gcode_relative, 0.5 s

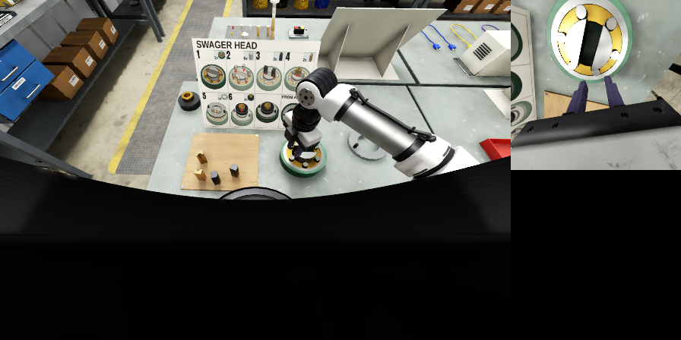R 547 -128 92, 0 0 -100, -88 -47 0, 32. Base. Head 0 63. Camera 233 0 557, 45 0 -89, 0 -100 0

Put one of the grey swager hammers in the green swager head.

G91 G1 X-6.3 Y26.3 Z22.8 A-0.1 B-0.2 C-6.7 S31.6
